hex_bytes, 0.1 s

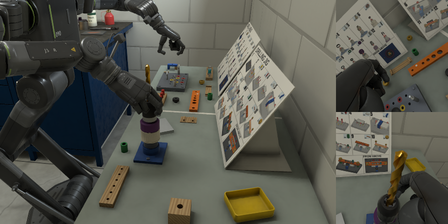R -61 365 739, 26 88 39, 84 0 -55, 53, tips 15 13 124, 23 81 126, 6 81 125, -10 41 65, -22 39 59. L 11 362 1261, 0 100 -1, -99 0 14, 33, tips 15 -14 108, 16 -80 109, 6 -44 74, -10 -41 66, -22 -40 60. Base. Camera 1334, 0 46 89, 100 1 0

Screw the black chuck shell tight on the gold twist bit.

80080674180080080071D800800800800800800800800800800800800800800800800800800800800800A88800800800800800800800800800800800800800800800800800800
